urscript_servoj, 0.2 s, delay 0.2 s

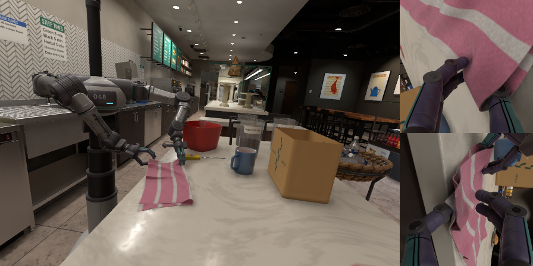R joints 95 -11 32 92 -25 48 -29, 360 121 895, 56 74 -37, 23 29 93, 17, tips 0 -15 96, 8 14 97, -8 14 97. L joints 79 61 67 104 17 28 -103, 425 221 888, 73 -22 -65, -62 19 -76, 0, tips 0 3 98, 8 -3 98, -8 -2 97. Torso joints 368. Camera 1007 -164 1176, -76 61 -22, 61 79 8
servoj([1.6510, -0.1845, 0.5655, 1.6073, -0.4353, 0.8441, -0.5023]) # right
rq_move(202) # right
set_thumb([0.000, -0.015, 0.096]) # right
set_index([0.008, 0.014, 0.097]) # right
set_middle([-0.008, 0.014, 0.097]) # right
servoj([1.3789, 1.0603, 1.1781, 1.8088, 0.2947, 0.4809, -1.8027]) # left
rq_move(255) # left
set_thumb([0.000, 0.003, 0.098]) # left
set_index([0.008, -0.003, 0.098]) # left
set_middle([-0.008, -0.002, 0.097]) # left
set_torso([0.368])

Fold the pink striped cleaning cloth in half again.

servoj([1.6606, -0.1957, 0.5610, 1.6007, -0.4074, 0.8123, -0.5065]) # right
rq_move(215) # right
set_thumb([0.000, -0.013, 0.095]) # right
set_index([0.008, 0.012, 0.096]) # right
set_middle([-0.008, 0.010, 0.097]) # right
set_thumb([0.000, -0.018, 0.084]) # left
set_index([0.008, 0.014, 0.089]) # left
set_middle([-0.008, 0.012, 0.089]) # left
